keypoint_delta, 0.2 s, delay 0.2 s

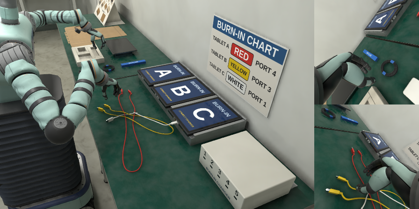R -211 637 978, -8 100 6, 72 2 69, 35, tips 13 15 105, 18 63 106, 3 63 105. L -344 588 1428, 0 100 0, -98 0 -19, 20, tips 13 -23 104, 18 -55 105, 3 -56 105. Base. Camera 720, 0 58 82, 100 0 0

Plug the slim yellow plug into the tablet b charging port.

R484533514503499509473498505t500511498i500492499m500496500 L500500500496500499504500501t500500500i500500500m500500500 B500500500
